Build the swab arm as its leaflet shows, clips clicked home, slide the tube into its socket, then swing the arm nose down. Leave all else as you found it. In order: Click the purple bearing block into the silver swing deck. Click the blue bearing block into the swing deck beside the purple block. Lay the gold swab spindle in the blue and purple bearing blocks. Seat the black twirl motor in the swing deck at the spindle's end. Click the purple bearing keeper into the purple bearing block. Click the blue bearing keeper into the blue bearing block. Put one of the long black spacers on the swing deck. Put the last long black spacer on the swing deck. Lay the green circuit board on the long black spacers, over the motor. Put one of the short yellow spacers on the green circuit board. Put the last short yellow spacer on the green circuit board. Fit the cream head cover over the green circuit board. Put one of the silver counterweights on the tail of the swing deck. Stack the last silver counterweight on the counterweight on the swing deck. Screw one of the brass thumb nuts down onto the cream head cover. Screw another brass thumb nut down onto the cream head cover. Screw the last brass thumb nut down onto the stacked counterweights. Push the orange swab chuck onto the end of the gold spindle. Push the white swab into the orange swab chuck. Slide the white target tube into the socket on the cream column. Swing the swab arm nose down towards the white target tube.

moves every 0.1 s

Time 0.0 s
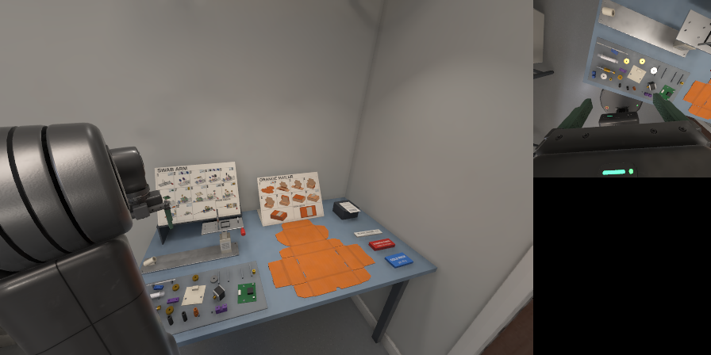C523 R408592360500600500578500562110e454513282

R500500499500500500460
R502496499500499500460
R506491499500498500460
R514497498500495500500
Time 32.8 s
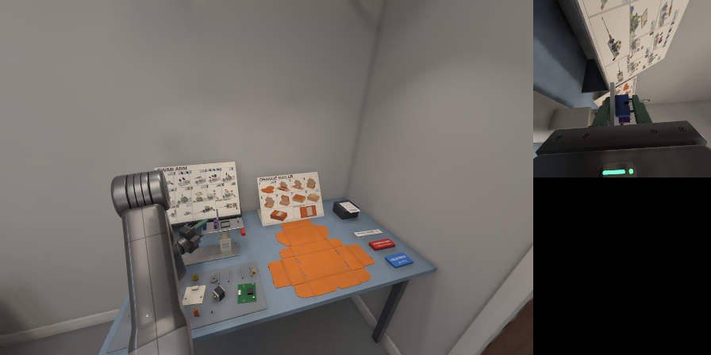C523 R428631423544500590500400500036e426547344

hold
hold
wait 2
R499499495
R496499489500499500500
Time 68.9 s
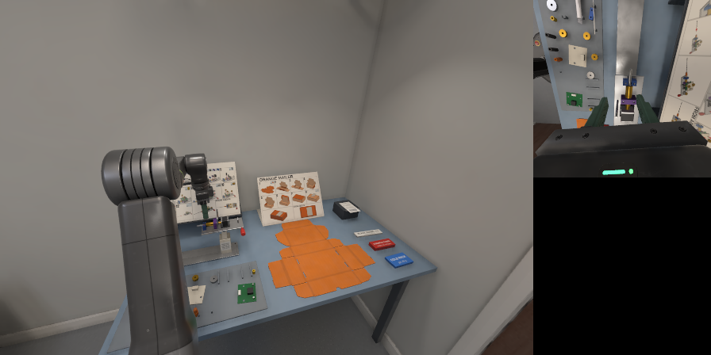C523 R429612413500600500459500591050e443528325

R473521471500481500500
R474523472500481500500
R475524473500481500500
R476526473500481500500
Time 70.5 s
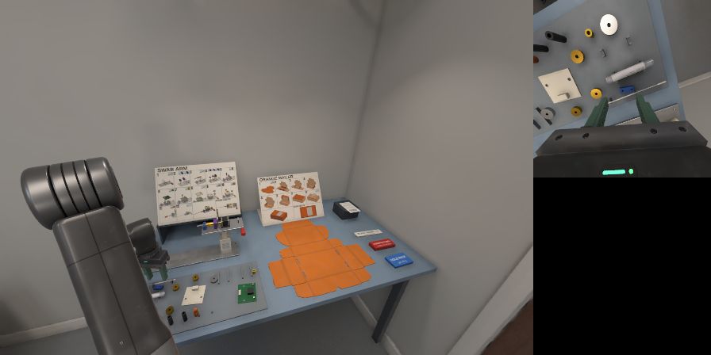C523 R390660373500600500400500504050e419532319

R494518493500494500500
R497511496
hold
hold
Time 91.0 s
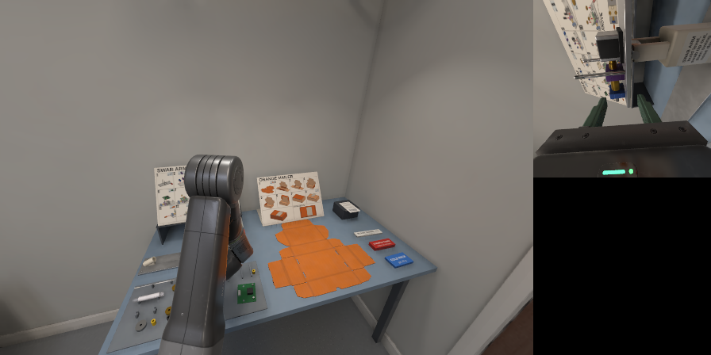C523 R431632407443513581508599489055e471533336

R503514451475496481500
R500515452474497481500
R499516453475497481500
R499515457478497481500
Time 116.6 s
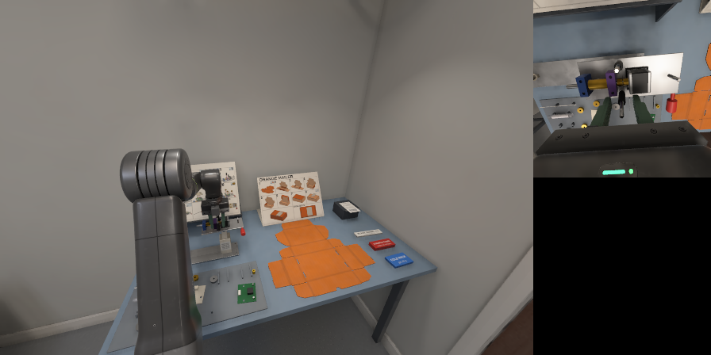C523 R443628414500600500597500525038e447530330

hold
R500495498
R500489498
R503482496
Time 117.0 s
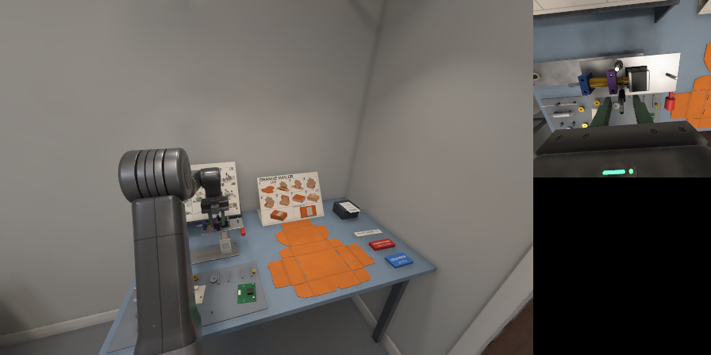C523 R443625414500600500597500525038e447529329

R507479490
R515486482500501500500
R523501472500502500500
R528514466500502500500
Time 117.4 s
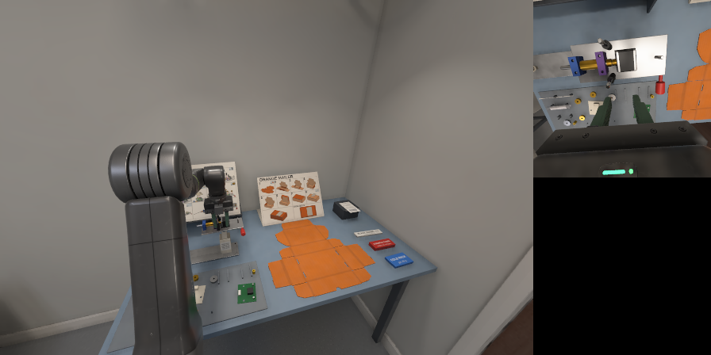C523 R451622405500600500597500523038e451525323

R529522465500502500500
R528526466500503500500
R527528467500503500500
R526529468500502499500
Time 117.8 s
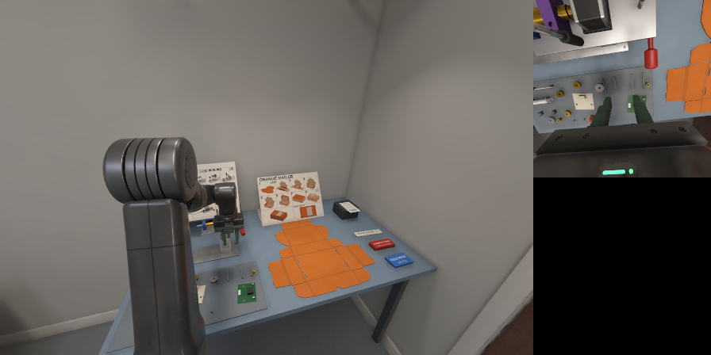C523 R463634392499600500598501519038e455522317

R526530469500502499500
R526532469500503500500
R525533470500503500500
R523534472
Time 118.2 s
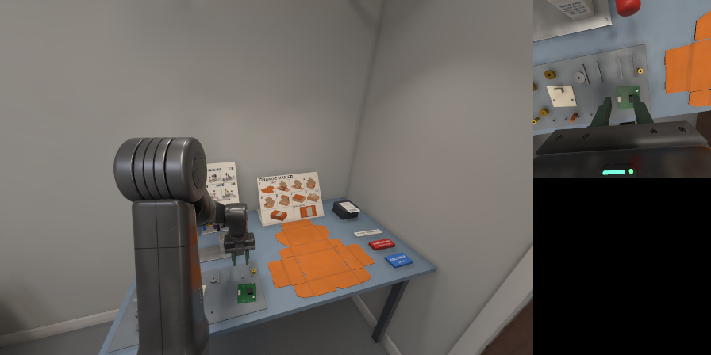C523 R473648379500600500599500515038e459521317

R521533474500502499500
R518530477
R514527482500502500500
R509522488
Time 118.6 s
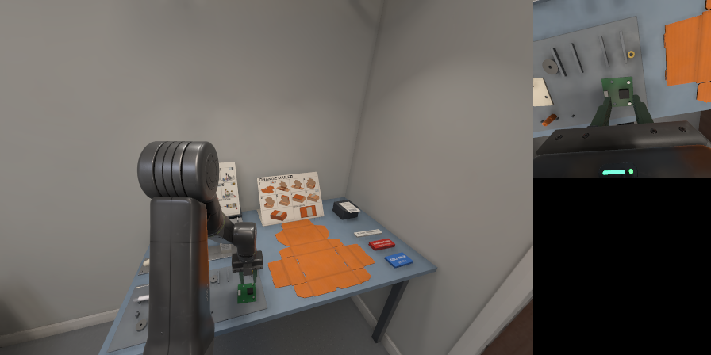C523 R480661370499600500599501513038e462524322

R505516493
R502509496
R501504498
hold
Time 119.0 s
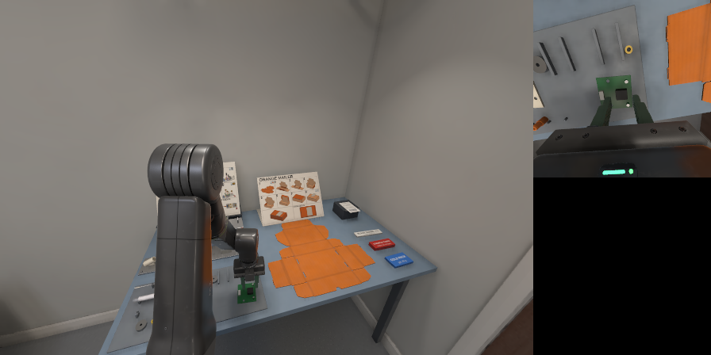C523 R482664369500600500599500513038e463526326

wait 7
R499500500
hold
hold
hold
hold
hold
hold
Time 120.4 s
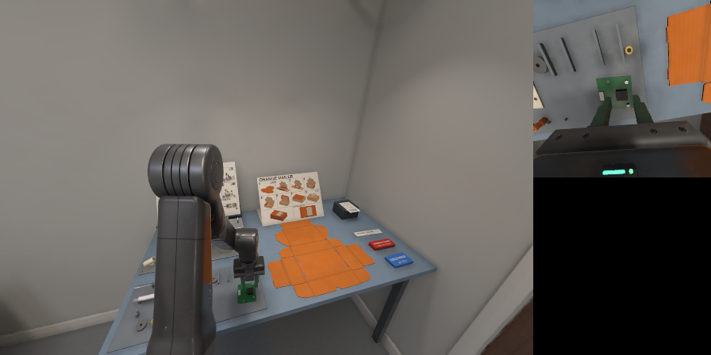C523 R481665369500600500599500513038e463526326

R499506499
R499513499
R499515499
R500513499
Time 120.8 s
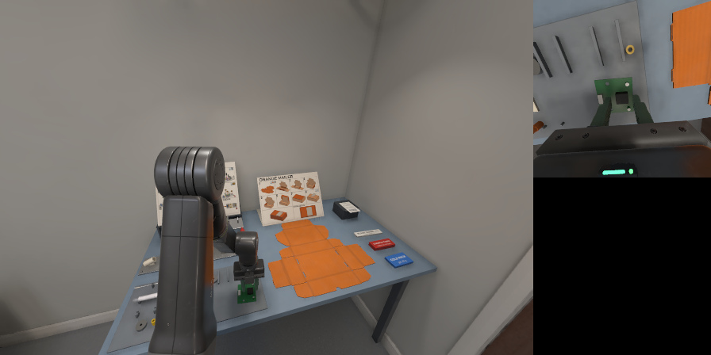C523 R481669369500600500599500513038e463528330

R500510499
R500508499
hold
hold
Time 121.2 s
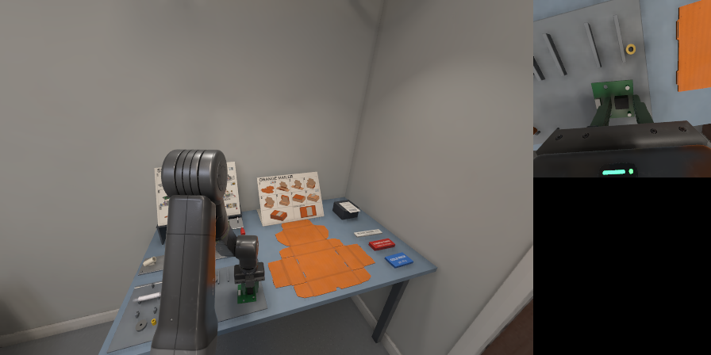C523 R481672369500600500599500513038e464530333

hold
R499500499500500500462
hold
hold
R500499499
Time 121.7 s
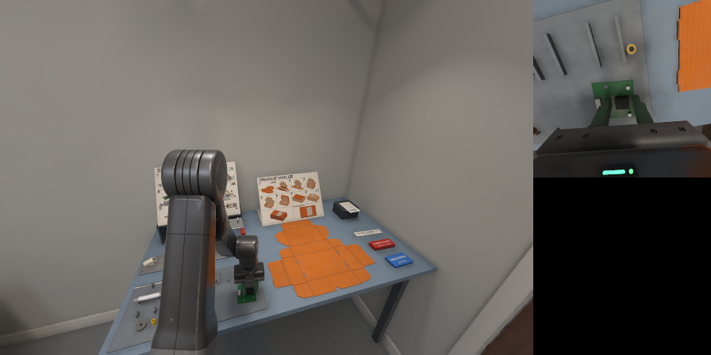C523 R481673369500600500599500513038e463531333

hold
hold
hold
hold
R499491499
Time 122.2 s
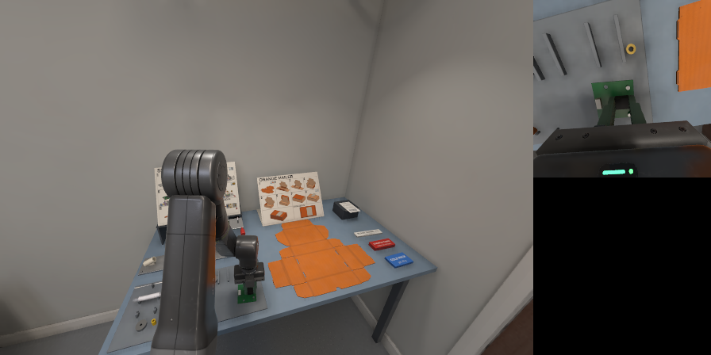C523 R481672369500600500599500513023e463531333

R499482499
R499472500
R498465502500499500500
R495456507
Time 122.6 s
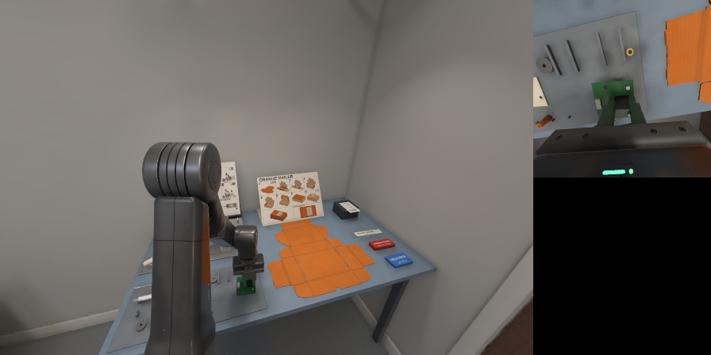C523 R481660370500600500599500514023e463525324

R492451512500498500500
R489449516500498500500
R486451520500498500500
R483454525500498500500
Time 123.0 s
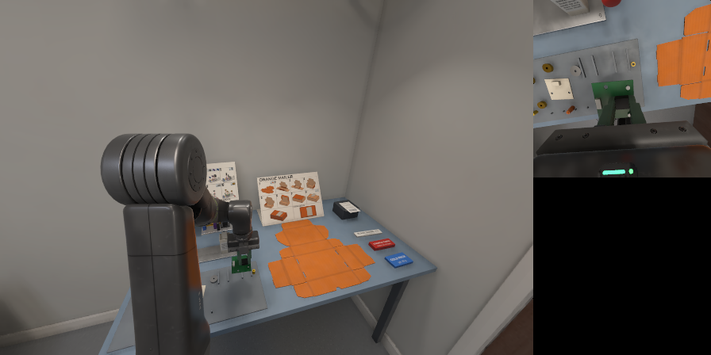C523 R476638378500600500599500516023e461519311

R482456528500498500500
R480459531500498500500
R479462533500498500500
R477465535500498500500
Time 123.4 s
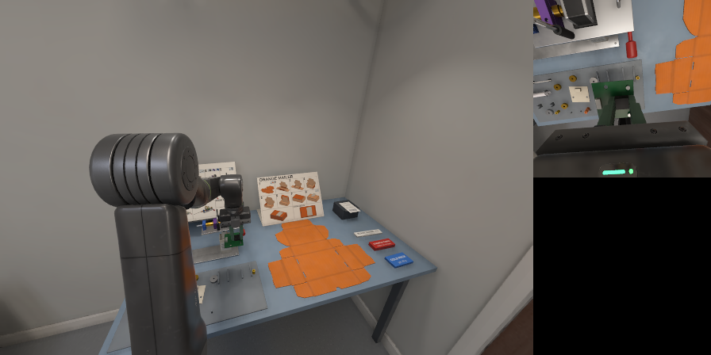C523 R467621392500600500598500519023e458519310

R476467537500498500500
R475470538500498500500
R474475540500498501500
R474480541500498501500
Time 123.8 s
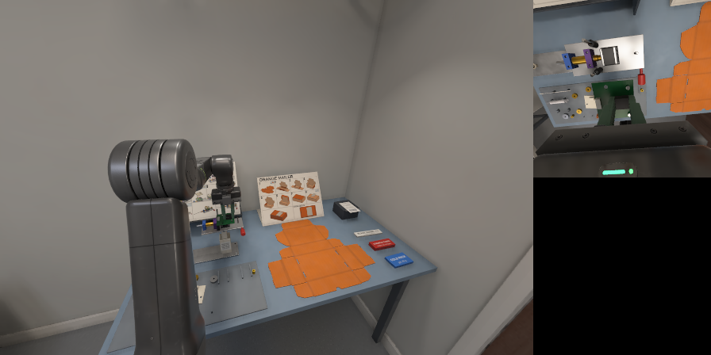C523 R457609409500600499598500522023e454523319

R474486540501498500500
R477496535501498500500
R482504527
R489510516
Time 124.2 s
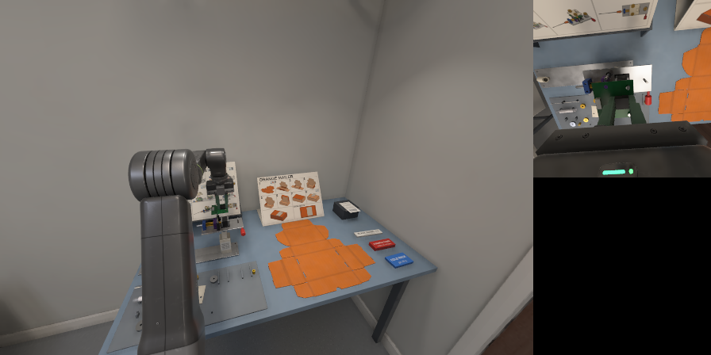C523 R448609423500600500597500524023e450530331

R495511506
R498507501
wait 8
R500499498
hold
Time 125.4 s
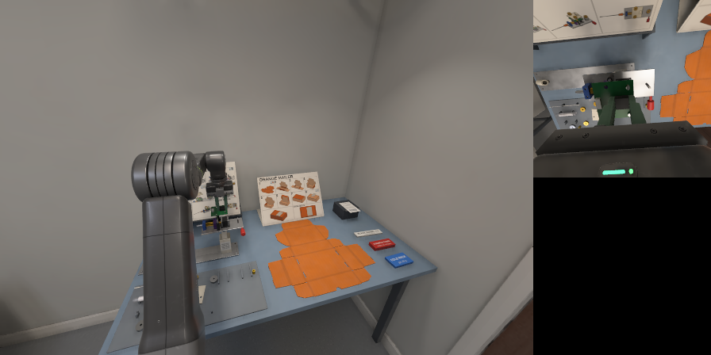C523 R447612424500600500597500524023e449532334

hold
hold
hold
R500498498
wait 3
R500502499
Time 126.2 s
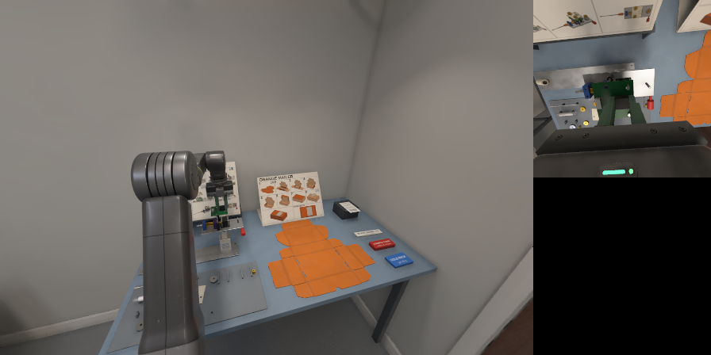C523 R447611424500600500597500524023e449532334

R500505499500499500500
R500506498
R500506498
R500505498
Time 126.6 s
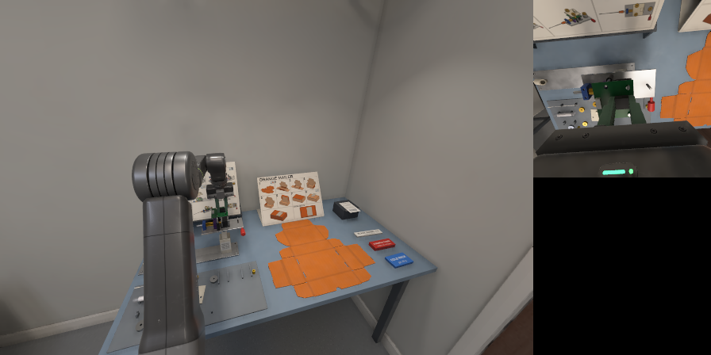C523 R447614424500600500597500525023e449532334

R500505499
hold
hold
hold
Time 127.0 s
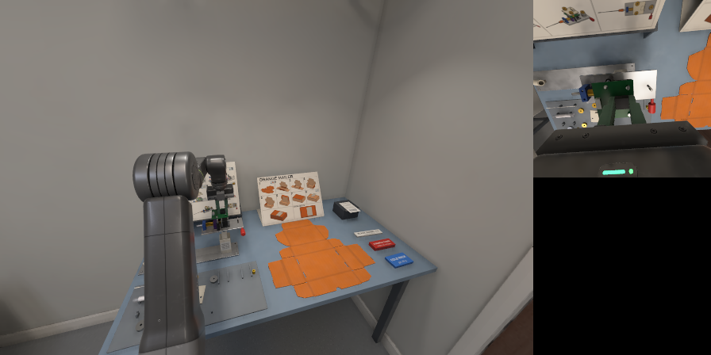C523 R447616424500600500597500525023e449532334

R500505498
R500510498
R500513499
R500514499
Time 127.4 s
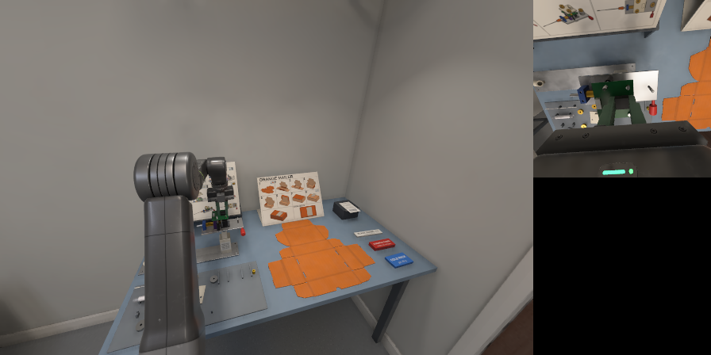C523 R447618424499600500597501525023e449533335

R500517499
R500517499
hold
R500499497
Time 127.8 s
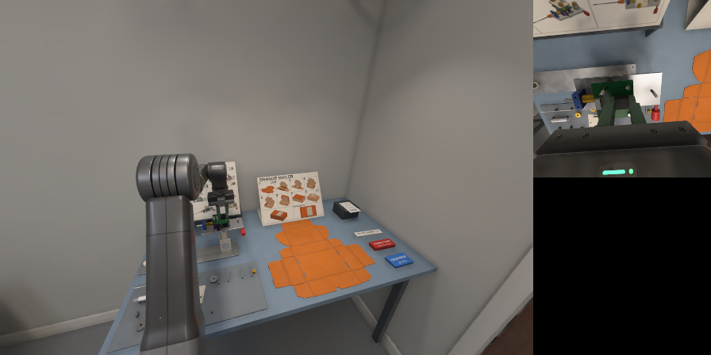C523 R448623424500600500597500525023e448534336

hold
hold
R500499499500500500511
hold
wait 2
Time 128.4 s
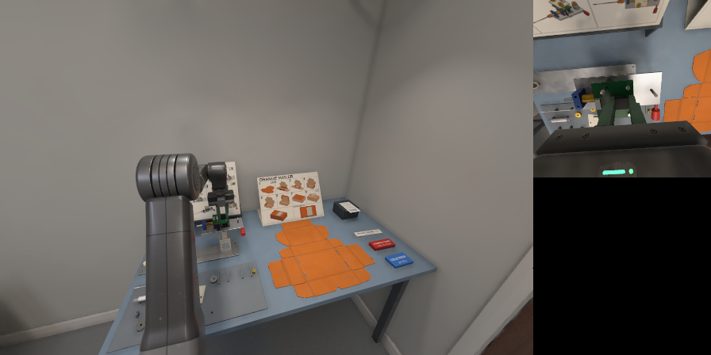C523 R448623424500600500597500525031e448534336

hold
hold
R499498498
R499492498
R499484498
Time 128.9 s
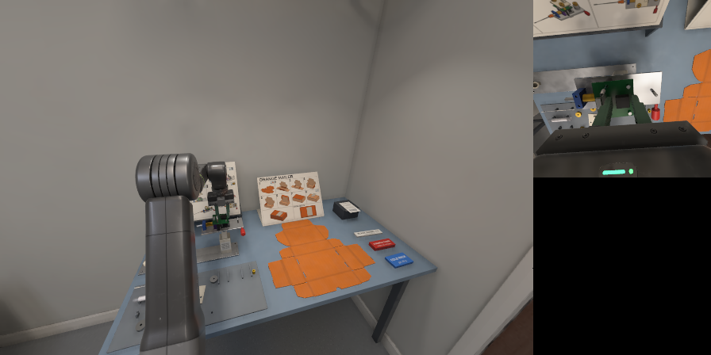C523 R447622424500600500597500525034e448534336

R498475495
R495471489
R487476475
R479486462
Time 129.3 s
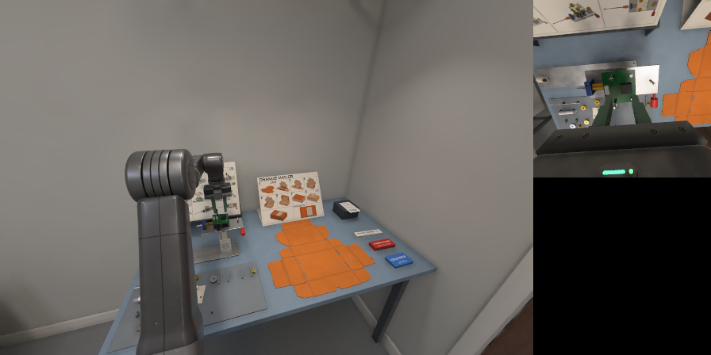C523 R445612419500600500597500525034e448529329

R475498455
R475508454
R476515455
R476518455
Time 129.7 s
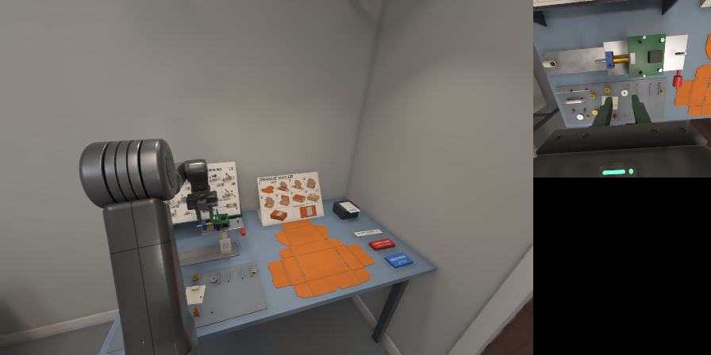C523 R434614401500600500597500525034e447522315

R476520456
R477521457
R477523458
R477525459
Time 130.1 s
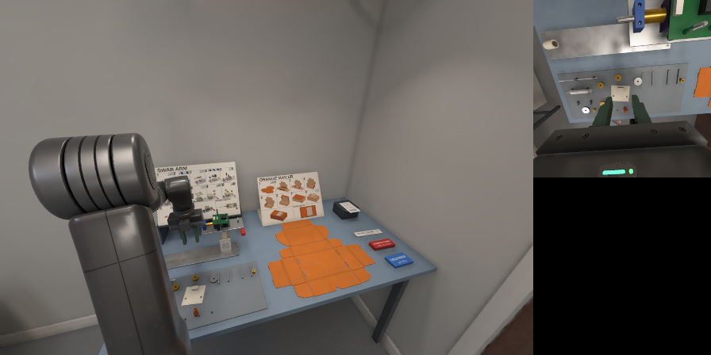C523 R424624383500600500597500525034e445519305

R478526460
R479527460
R479528460
R479530461
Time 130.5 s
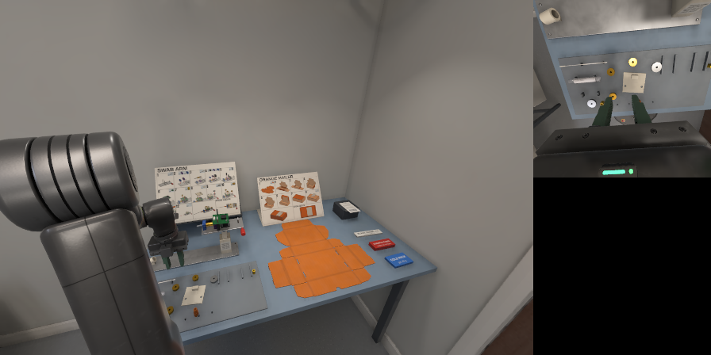C523 R414636366500600500597500525034e442518300

R480531463
R480532464
R481533466
R484534469
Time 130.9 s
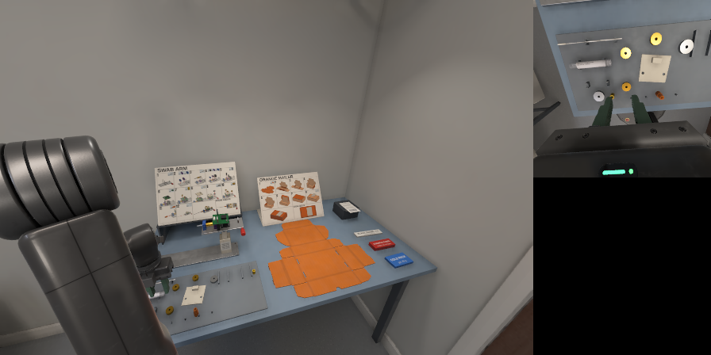C523 R406650351500600500597500525034e434519300

R488531476
R491527482
R494521489
R497515494
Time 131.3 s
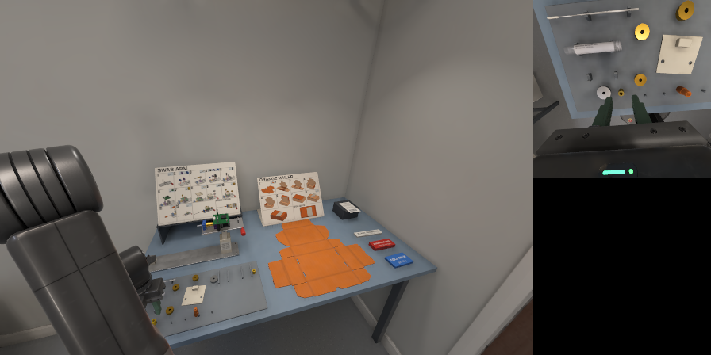C523 R402662343500600500597500525034e425523303

R500507498
R501502499
hold
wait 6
R501500501
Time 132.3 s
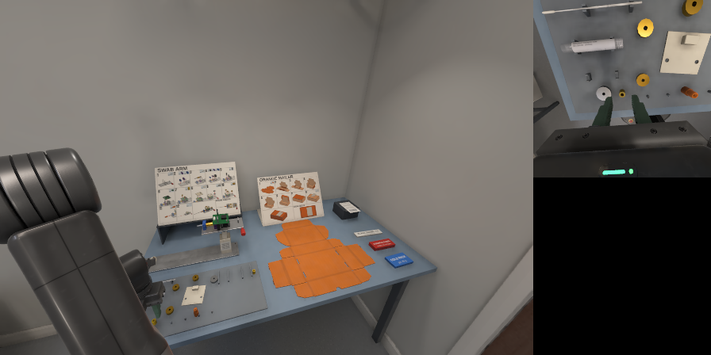C523 R401664342500600500597500525034e424524304

hold
hold
hold
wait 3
R500507499500500500486
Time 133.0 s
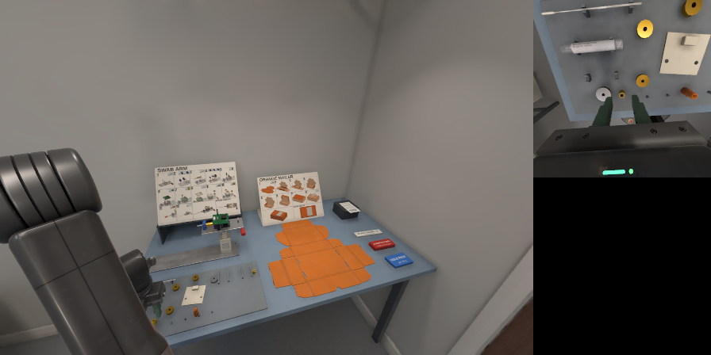C523 R401664343500600500597500525034e423524304

R500514500
R500516500
R501514500
R501511499
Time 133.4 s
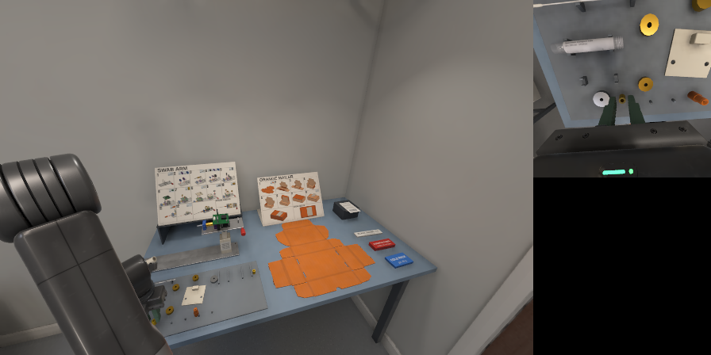C523 R401670343500600500597500525020e419527308

R501508499
hold
R500501500
hold
hold
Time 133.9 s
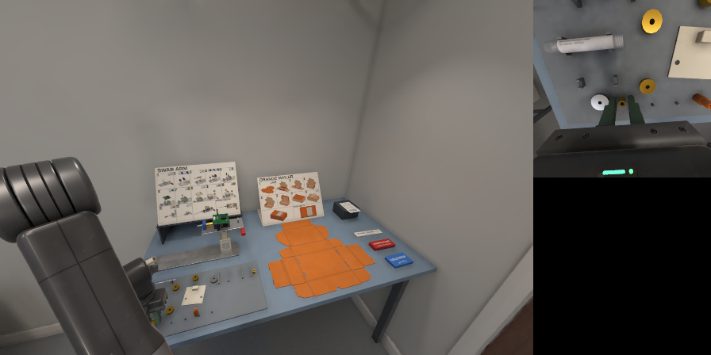C523 R401672343500600500597500525020e417529309

R501499499500500500480
hold
hold
hold
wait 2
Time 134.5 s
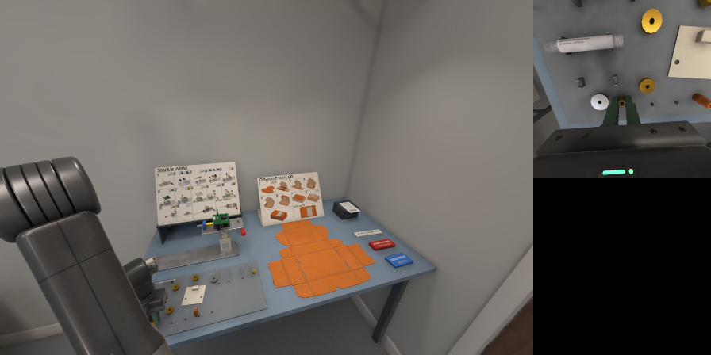C523 R401672343500600500597500525011e417529309

R500492500
R501483502
R504474508
R508468515
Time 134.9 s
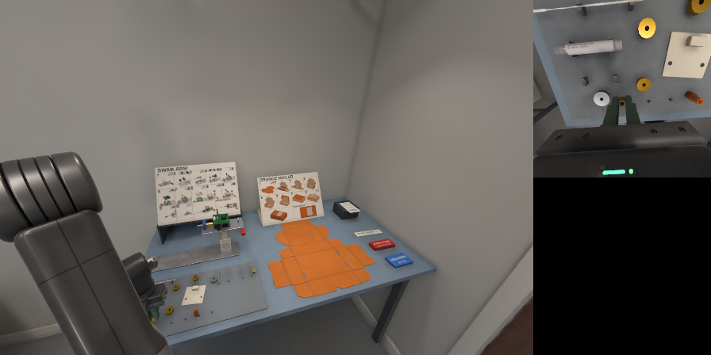C523 R402666344500600500597500525011e422525306

R512464525
R515463533
R517464538
R518465540
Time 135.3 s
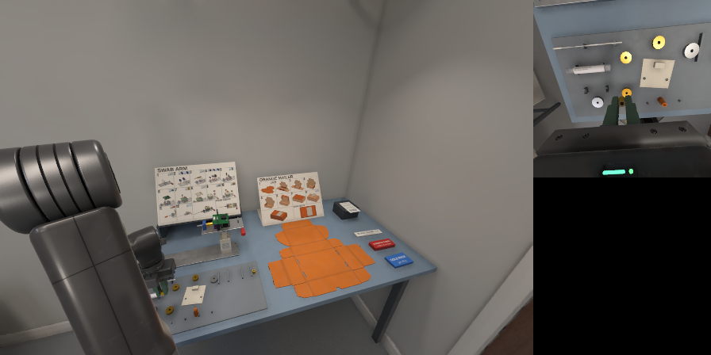C523 R407651357500600500597500525011e434521304

R519467541
R519468542
R519469543
R519470543
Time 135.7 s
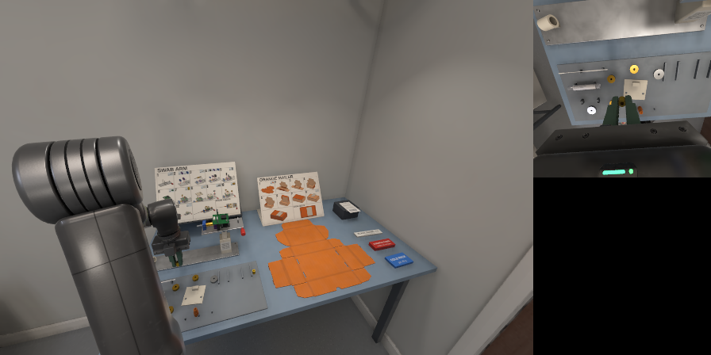C523 R416637375500600500597500525011e440520307

R520472544
R520472544
R520473544
R520473544
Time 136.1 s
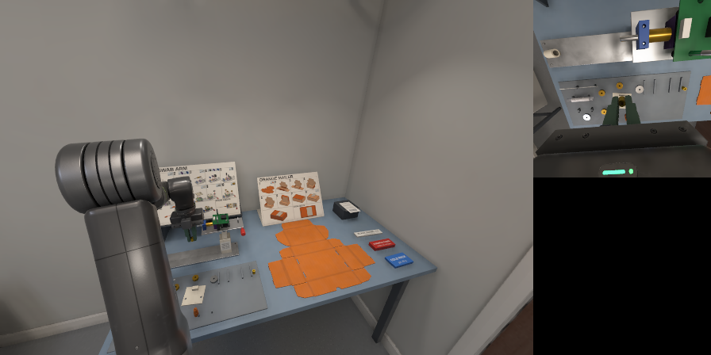C523 R424625394500600499597500525011e442523315

R520474545
R520475545
R520478545
R520480543
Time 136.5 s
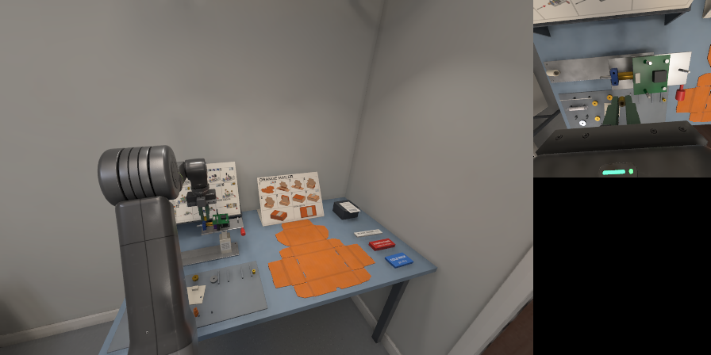C523 R433614414500600499597500525011e444528326

R518485538
R514490531
R510498521
R506503513
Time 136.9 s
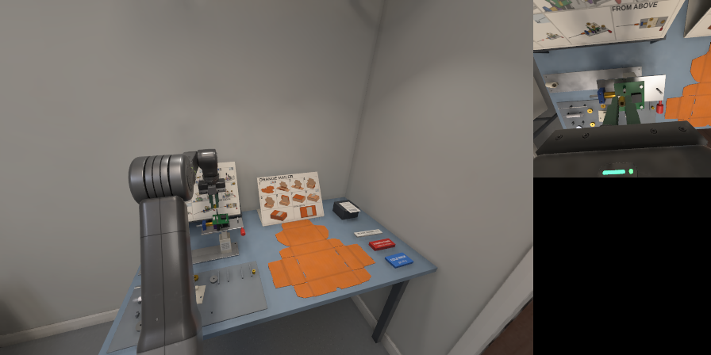C523 R439610428500600499597500525011e445535337

R503503505
hold
hold
hold
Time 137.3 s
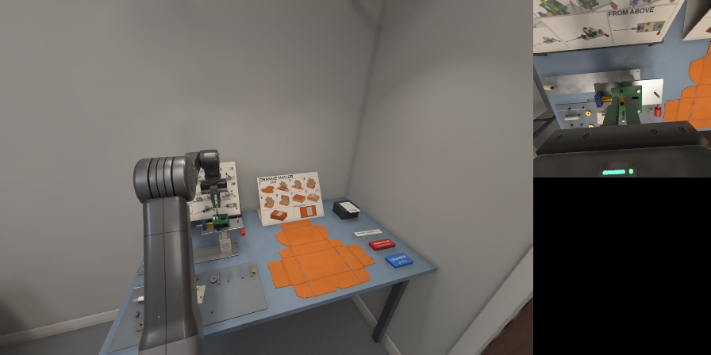C523 R440612429500600500597500525011e445536338

hold
hold
hold
hold
hold
R499498498
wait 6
R500502498
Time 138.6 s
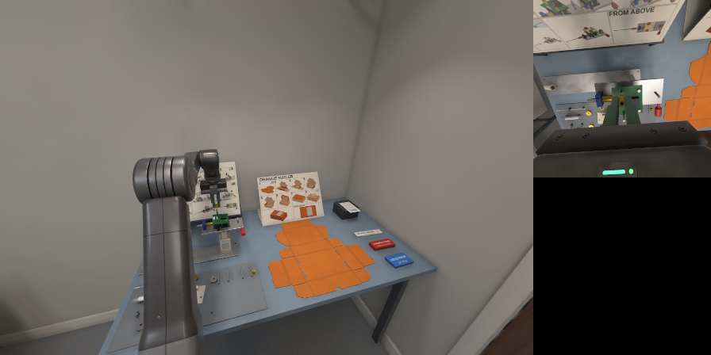C523 R439611429500600500597500525011e445536338

R500504498
R500506499
R499506499
R499506498
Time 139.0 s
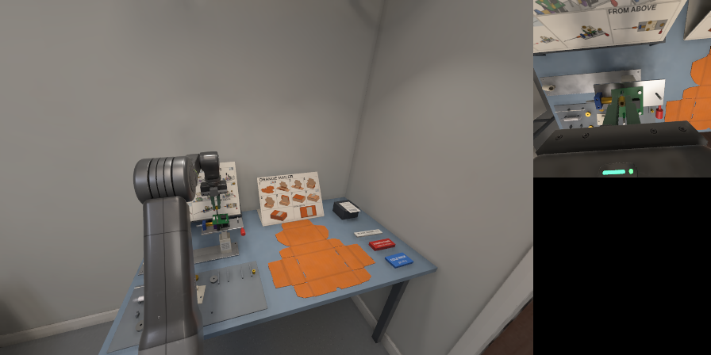C523 R439614429500600500597500525011e445536339

R500504498
hold
R500500499
hold
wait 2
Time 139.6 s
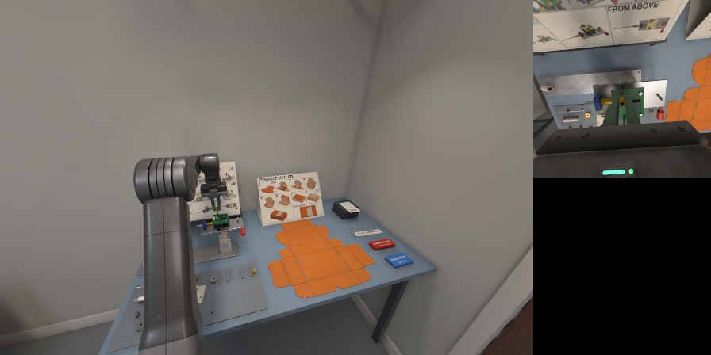C523 R439615429500600500597500525011e445536339

R500504498
R500510498
R500513499
R500512499
